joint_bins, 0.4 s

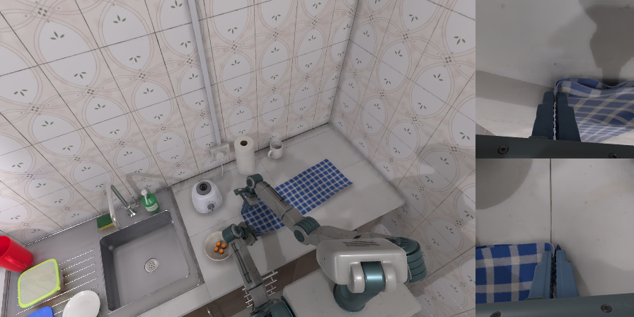R joints 45 -16 42 14 -92 -80, 688 40 877, -14 41 -90, 99 7 -12, 3. L joints 11 -10 95 31 -100 103, 530 35 886, 5 -65 -76, 100 7 0, 2. Torso joints 857. Camera -10 277 2236, 60 -20 -77, -41 -91 -8

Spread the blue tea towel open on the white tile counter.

126 128 132 128 126 129 5 128 128 129 128 128 128 10 128
